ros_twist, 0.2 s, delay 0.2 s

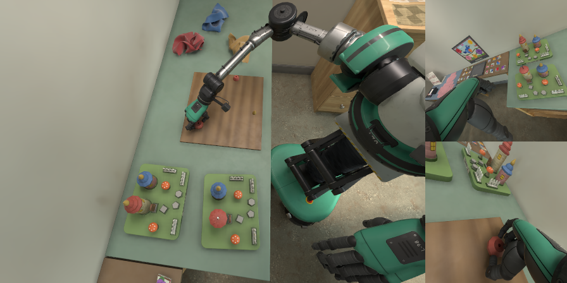R 578 -379 20, 0 0 -100, 97 23 0, 25, tips 16 19 107, 16 74 107, 7 44 64, -10 41 57, -22 41 52. L 439 152 361, 0 0 -100, -100 0 0, 96, tips 15 12 123, 21 -106 124, 4 -106 125, -13 -107 122, -28 -104 102. Base. Camera 655 30 797, -12 -37 -92, -92 39 -3

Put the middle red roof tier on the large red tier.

right_twist: {linear: {x: 0.026, y: 0.135, z: 0.165}, angular: {x: 0.00, y: -0.01, z: 0.10}}
right_gripper: {position: 0.010}
right_thumb: {thumb_x: 0.000, thumb_y: 0.000, thumb_z: 0.000}
right_index: {index_x: 0.000, index_y: 0.000, index_z: 0.000}
right_middle: {middle_x: 0.000, middle_y: 0.000, middle_z: 0.000}
right_ring: {ring_x: 0.002, ring_y: 0.009, ring_z: -0.004}
right_little: {little_x: -0.002, little_y: 0.002, little_z: -0.005}
left_twist: {linear: {x: 0.000, y: 0.000, z: 0.000}, angular: {x: 0.00, y: 0.00, z: 0.00}}
left_gripper: {position: 0.096}
left_thumb: {thumb_x: 0.000, thumb_y: 0.000, thumb_z: 0.000}
left_index: {index_x: 0.000, index_y: 0.000, index_z: 0.000}
left_middle: {middle_x: 0.000, middle_y: 0.000, middle_z: 0.000}
left_ring: {ring_x: 0.000, ring_y: 0.000, ring_z: 0.000}
left_little: {little_x: 0.000, little_y: 0.000, little_z: 0.000}
cmd_vel: {linear: {x: 0.000, y: 0.000}, angular: {z: 0.00}}
